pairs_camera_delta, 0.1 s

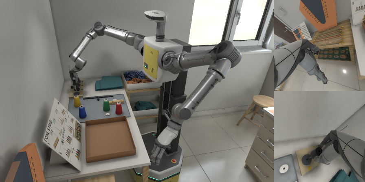R -568 -92 1764, -3 88 48, -79 -31 52, 17, tips 15 27 134, 16 74 135, 7 48 72, -11 45 64. L 118 309 958, -2 87 49, 67 -35 65, 104, tips 9 10 133, 25 -112 135, 6 -113 135, -11 -113 131. Base. Camera 948, 2 -87 -49

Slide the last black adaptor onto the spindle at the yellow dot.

R: position x=+0 y=+25 z=+14 rotation rx=-6.1 ry=-2.1 rz=+4.1 grip=-15 thumb thumb_x=+0 thumb_y=+6 thumb_z=-1 index index_x=+1 index_y=-6 index_z=-1 middle middle_x=+0 middle_y=+0 middle_z=-1 ring ring_x=+0 ring_y=+0 ring_z=+0 | L: position x=+0 y=+0 z=+0 | base forward=+0 left=+0 turn_left=+0.0
